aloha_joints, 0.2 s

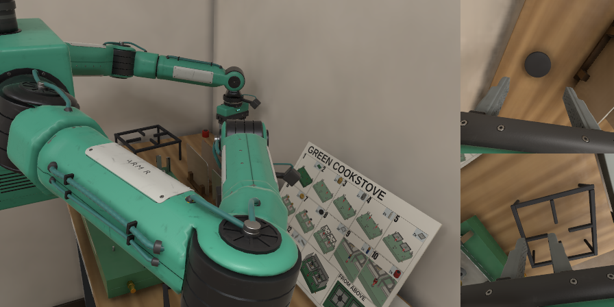R joints 74 74 -82 136 -99 88 -98, 391 -313 212, 0 0 -100, -35 -94 0, 30. L joints 75 36 -84 64 81 -82 -47, 728 315 125, -1 0 -100, -97 -25 1, 76. Torso joints 734. Base. Camera 32 -901 717, 45 79 -42, 87 -48 3
[1.311, 0.633, -1.468, 1.121, 1.411, -1.436, -0.826, 0.69, 1.289, 1.289, -1.440, 2.371, -1.726, 1.533, -1.708, 0.28, 0.734, 0.000, 0.000, 0.000]

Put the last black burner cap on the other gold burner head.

[1.264, 0.613, -1.469, 1.084, 1.388, -1.386, -0.837, 0.69, 1.290, 1.289, -1.439, 2.371, -1.724, 1.534, -1.708, 0.28, 0.734, 0.000, 0.000, 0.000]
